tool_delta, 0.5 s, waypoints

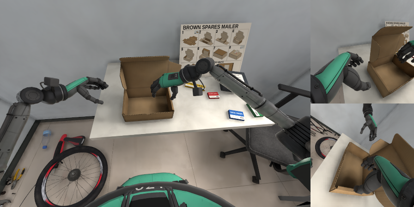R 42 423 357, -13 99 7, -98 -14 15, 69, tips 15 5 125, 21 90 126, 4 89 125, -12 89 122, -28 91 108. L -228 396 347, 67 74 9, -2 13 -99, 70, tips 15 -5 124, 21 -89 126, 4 -89 125, -13 -90 122, -27 -90 109. Base. Head -5 48. Camera 535, 1 80 60, 100 -1 0

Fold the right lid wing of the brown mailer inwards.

R447402450461548591501t500500500i500500500m500498500r500500500l500500500 L557541568466452594501t500501500i500500500m500500500r500499500l500500500 B500500500
